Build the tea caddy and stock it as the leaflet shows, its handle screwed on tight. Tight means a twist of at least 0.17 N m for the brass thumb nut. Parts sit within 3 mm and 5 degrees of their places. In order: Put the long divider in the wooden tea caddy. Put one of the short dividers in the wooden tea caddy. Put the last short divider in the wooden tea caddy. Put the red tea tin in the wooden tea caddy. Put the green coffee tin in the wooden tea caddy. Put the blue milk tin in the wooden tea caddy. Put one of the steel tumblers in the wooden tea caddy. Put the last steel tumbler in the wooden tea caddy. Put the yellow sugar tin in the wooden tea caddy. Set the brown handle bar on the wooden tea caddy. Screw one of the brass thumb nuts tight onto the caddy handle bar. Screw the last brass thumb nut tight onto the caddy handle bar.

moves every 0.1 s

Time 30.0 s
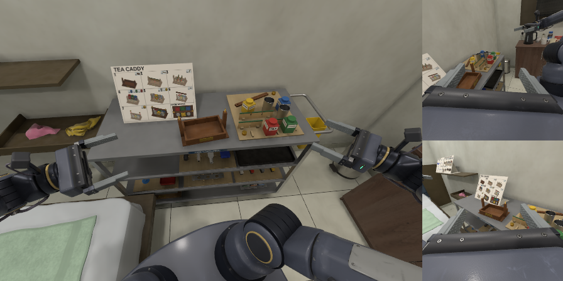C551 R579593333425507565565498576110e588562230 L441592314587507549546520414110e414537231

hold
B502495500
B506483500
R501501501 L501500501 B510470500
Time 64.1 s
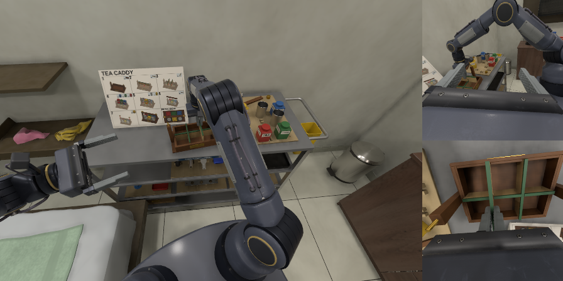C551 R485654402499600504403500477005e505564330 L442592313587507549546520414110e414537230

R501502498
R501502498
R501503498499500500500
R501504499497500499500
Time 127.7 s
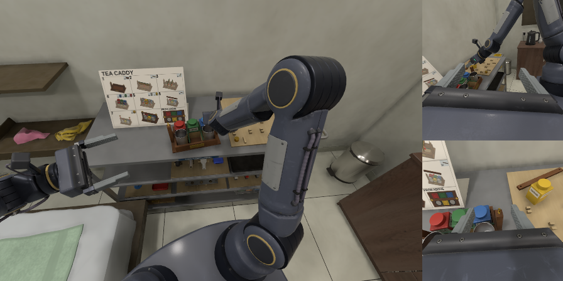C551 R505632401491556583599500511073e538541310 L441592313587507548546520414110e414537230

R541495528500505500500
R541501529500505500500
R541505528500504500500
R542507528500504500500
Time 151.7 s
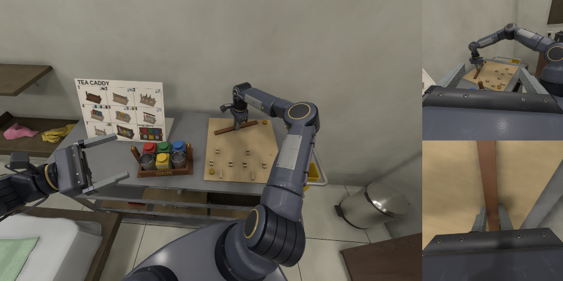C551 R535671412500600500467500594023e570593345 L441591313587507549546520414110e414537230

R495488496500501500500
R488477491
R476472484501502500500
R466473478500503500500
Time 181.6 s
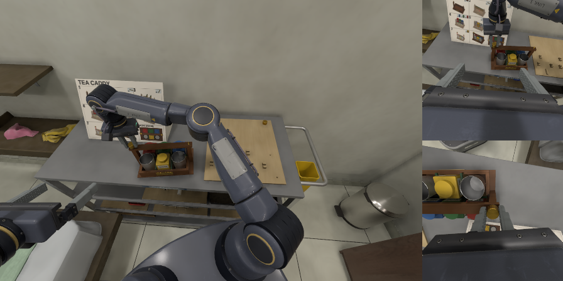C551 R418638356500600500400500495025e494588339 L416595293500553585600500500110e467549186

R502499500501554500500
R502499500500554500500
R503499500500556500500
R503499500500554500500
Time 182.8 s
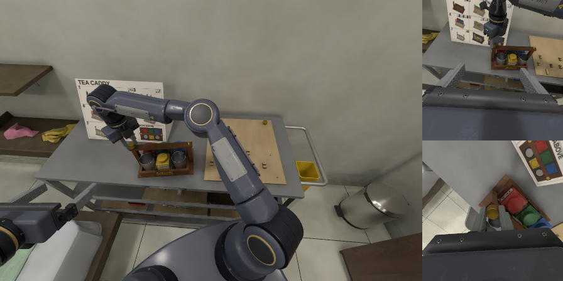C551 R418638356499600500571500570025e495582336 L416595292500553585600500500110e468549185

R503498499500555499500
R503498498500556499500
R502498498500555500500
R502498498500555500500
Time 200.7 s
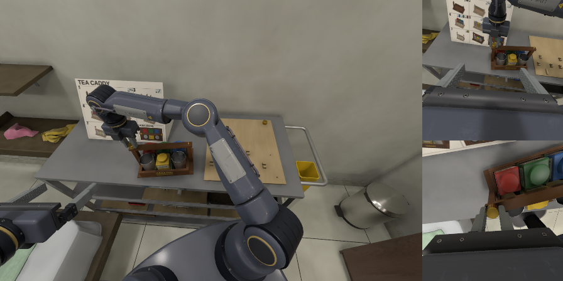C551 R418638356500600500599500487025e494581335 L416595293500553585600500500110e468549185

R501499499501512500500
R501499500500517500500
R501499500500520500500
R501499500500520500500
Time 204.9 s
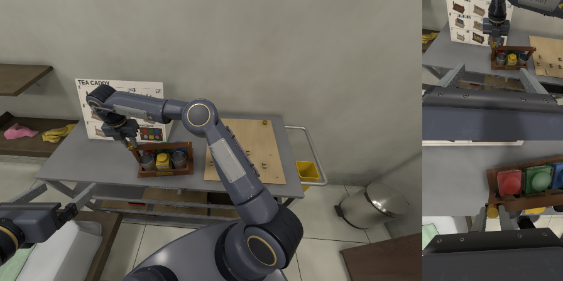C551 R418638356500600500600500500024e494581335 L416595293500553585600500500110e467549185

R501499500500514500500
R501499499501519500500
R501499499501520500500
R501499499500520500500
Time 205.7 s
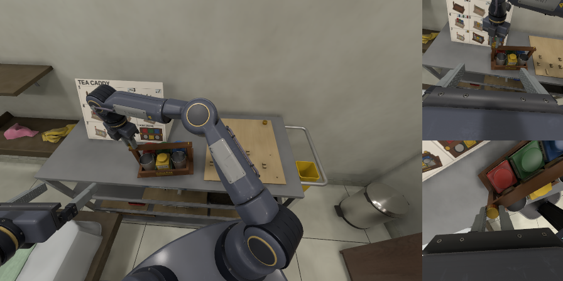C551 R418638356500600500591500458025e494580334 L416595293500553585600500500110e468549185

R501499499500501500521
hold
R501499499500500500500
hold
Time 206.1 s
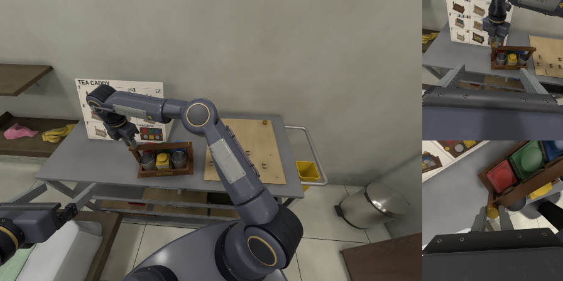C551 R418638356500600500591500458028e494580334 L416595293500553585600500500110e468549185

hold
hold
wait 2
R501500500500500500460
R501500500500500500460
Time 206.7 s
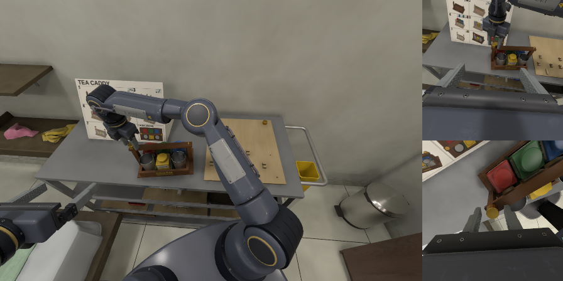C551 R418639356500600500591500458046e493580334 L416595293500553585600500500110e468549185

R501499499500500500460
hold
R501499499500500500460
hold
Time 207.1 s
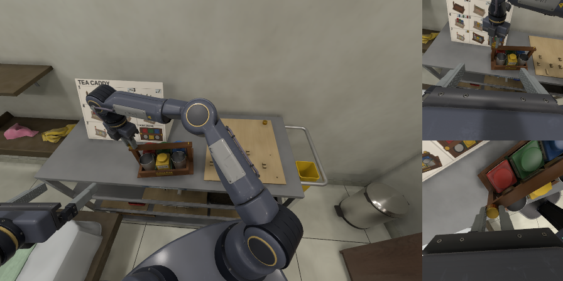C551 R418638356500600500591500458024e493580334 L416595293500553585600500500110e468549185

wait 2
R501499500500502500500
R501499500500509500500
R501499499500516500500
R501499499500519500500
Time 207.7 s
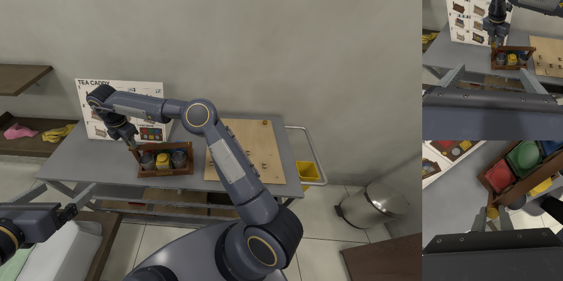C551 R418638356500600500585499448024e493580334 L416595293500553585600500500110e467549185

R501499499501518500500
hold
R501499499500504500500
hold
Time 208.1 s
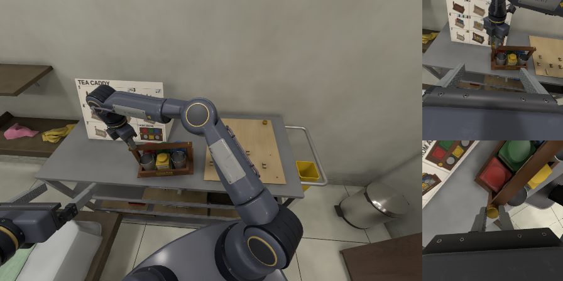C551 R418638356500600500576500435024e493579334 L416595293500553585600500500110e468549185

hold
R501499500500508500500
R501499500500514500500
R501499500500511500500
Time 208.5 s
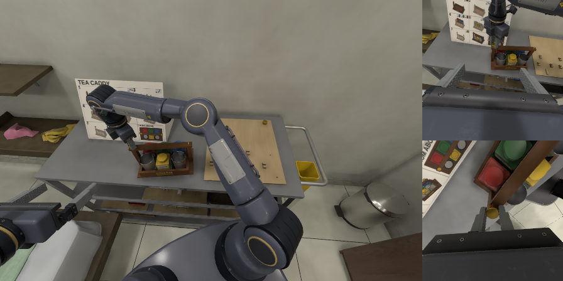C551 R418638356500600500569500428025e493579334 L416595293500553585600500500110e468549185

R500499499500505500500
hold
hold
R500499499500501501521
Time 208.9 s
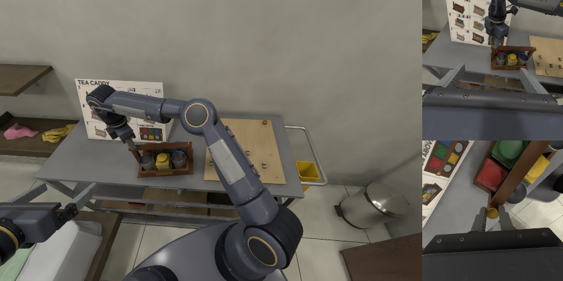C551 R418638356501600500566500425024e493579333 L416595293500553585600500500110e467549185

hold
hold
hold
hold
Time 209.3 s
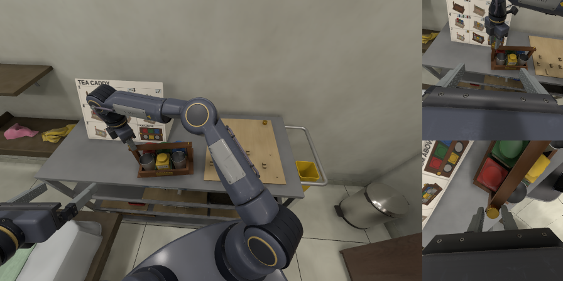C551 R418638356500600500566500425041e493579333 L416595293500553585600500500110e467549185

hold
hold
hold
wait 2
R507489502500496500500
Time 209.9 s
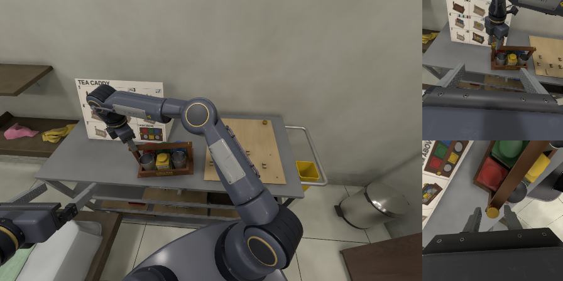C551 R419638356500600500566500425046e494579333 L416595293500553585600500500110e468549185

R515481505500491500500
R530486511500482500500
R544496517500473500490
R551504521500468500500
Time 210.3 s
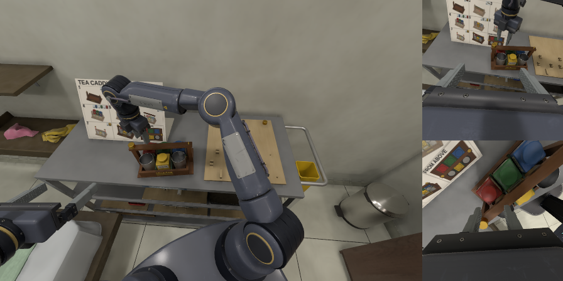C551 R433634362500600500586500448046e505574337 L416595293500553585600500500110e467549185

R551506521500468500500
R551507520500468500500
R551508520499468500500
R550508520499468500500
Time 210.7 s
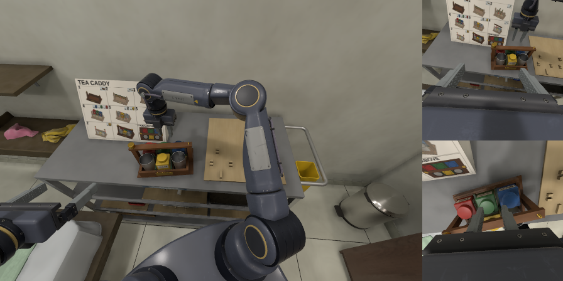C551 R451637369500600500599500488036e525573343 L416595293500553585600500500110e467549185

R550508521500468500500
R550508520500468500500
R551508520500467500500
R550508520500468500500
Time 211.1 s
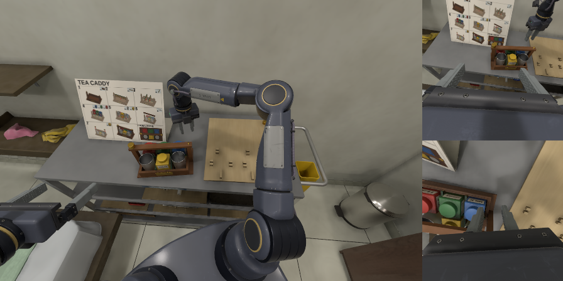C551 R475641379500600500591500541036e543574344 L416595293500553585600500500110e467549185

R550508520500468500500
R551509520500467499500
R549508519500468500500e533510497
R550508520500468500500e533512497
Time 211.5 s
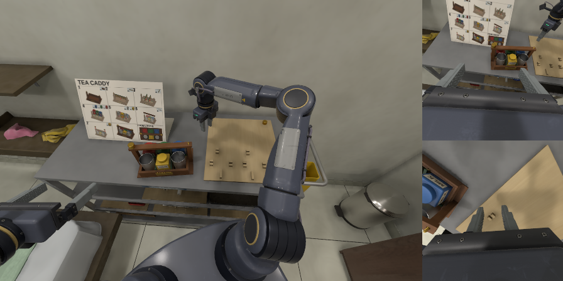C551 R494645387500600500567500575036e558577343 L416595293500553585600500500110e467549185

R550508520500468500500
R550508520500468500500
R549508519500468500500
R550508520500467500500
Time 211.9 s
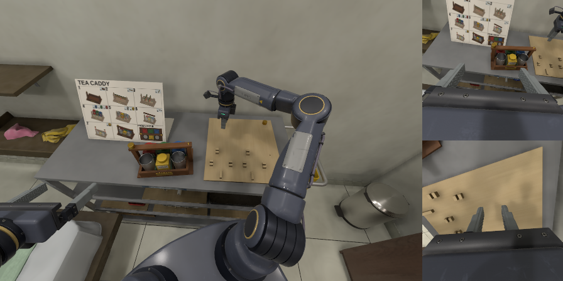C551 R518649397500600499519501598036e570582341 L416595293500553585600500500110e467549185

R550508520501467500500
R549508520501468500500
R550509520500467500500
R550508520500467500500
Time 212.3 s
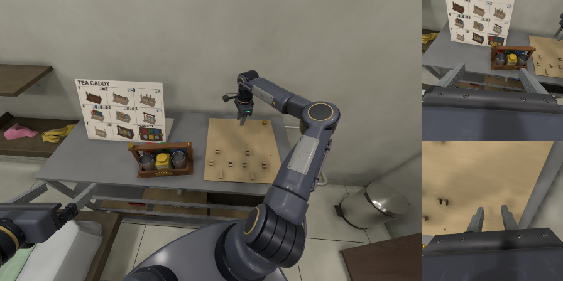C551 R540653406500600500472500596036e578588339 L416595293500553585600500500110e467549185

R550508520500467500500
R550508520501467499500
R549508520501468499500
R549507520500468500500
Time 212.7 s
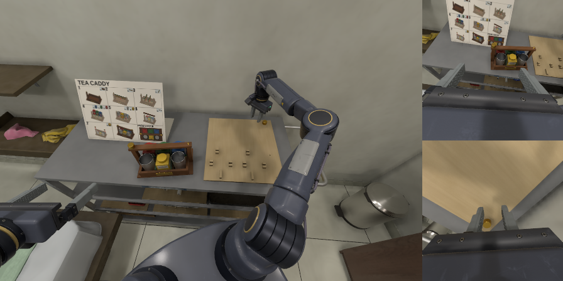C551 R559656414500600500435500576036e581594339 L416595293500553585600500500110e467549185

R546507518500470500500
R537506515501475499500
R527504511501481499500
R514501506500489499500
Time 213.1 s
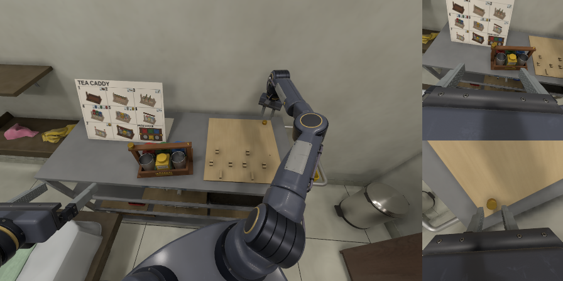C551 R576660421500600500411500546036e579601343 L416595293500553585600500500110e467549185

hold
hold
hold
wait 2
R499498498
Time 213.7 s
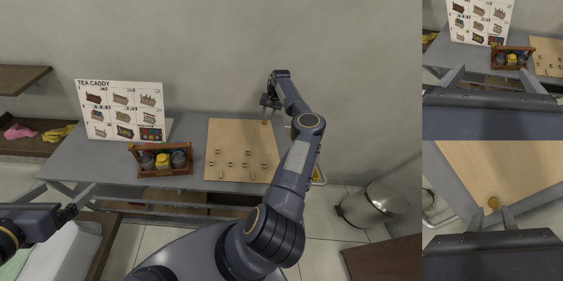C551 R576660421501600500411501545036e578602343 L416595293500553585600500500110e467549185

R498498498
hold
hold
hold
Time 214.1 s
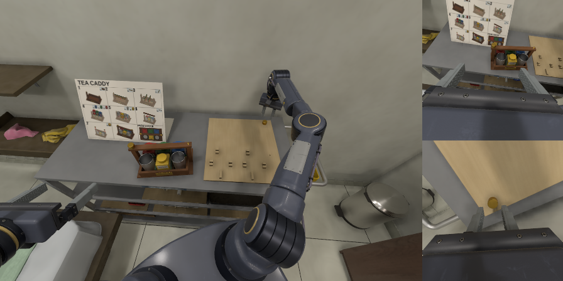C551 R576660421501600500411501545036e578601343 L416595293500553585600500500110e467549185

R499506499501500501500
R499515498
R499520498
R499519498
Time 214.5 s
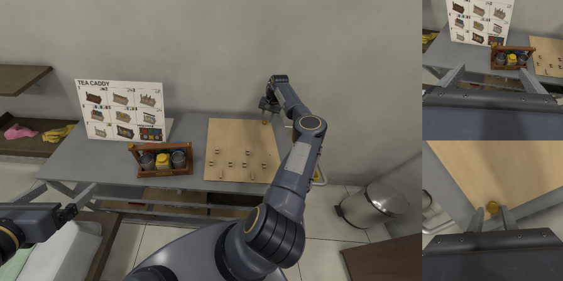C551 R576666421500600500411500545036e579604343 L416595293500553585600500500110e467549185

R499515499
R500510499
R500506499
hold
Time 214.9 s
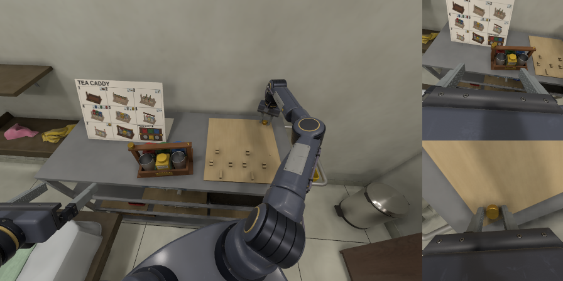C551 R576671421500600500411500545036e580606343 L416595293500553585600500500110e467549185

hold
R499498499500500500465
hold
hold
hold
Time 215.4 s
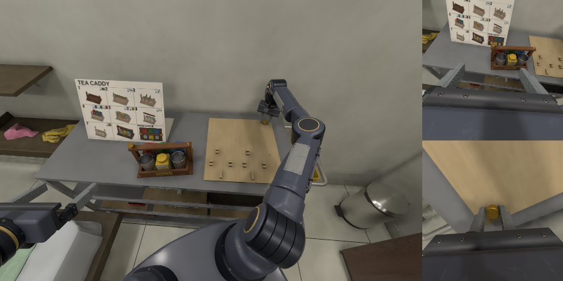C551 R576671421500600500411500545025e580607343 L416595293500553585600500500110e467549185

hold
hold
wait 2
R498487498
R495475496500499500500
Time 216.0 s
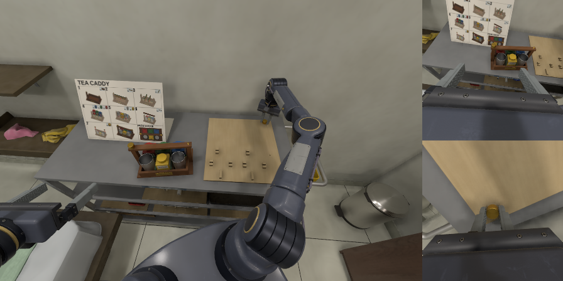C551 R575667421500600500411500545025e580606343 L416595293500553585600500500110e467549185

R485468490500497500500
R475468483500495500500
R466471477500494500500
R461477474500493501500
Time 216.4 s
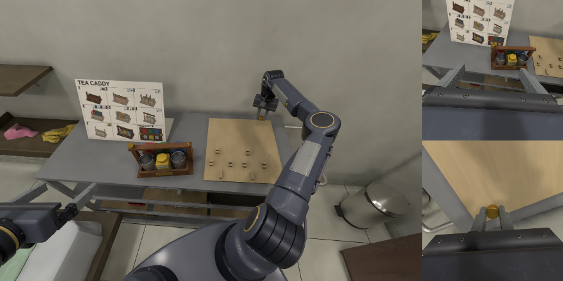C551 R564655414500600501407500538025e583596339 L416595293500553585600500500110e467549185

R457482472500492500500
R457485472500492500500e504487492
R457486472499492501500
R457487472499492501500
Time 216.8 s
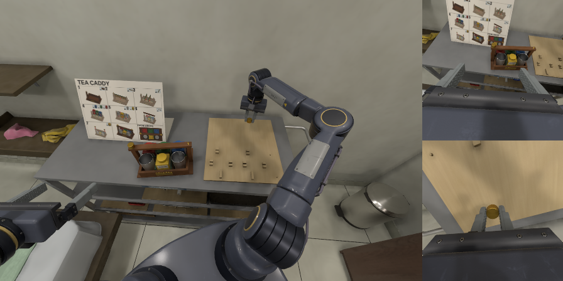C551 R546649402500600500404500527025e585589335 L416595293500553585600500500110e467549185

R457487473500492500500
R456487473500492500500
R457488472500492500500
R457488472500492500500
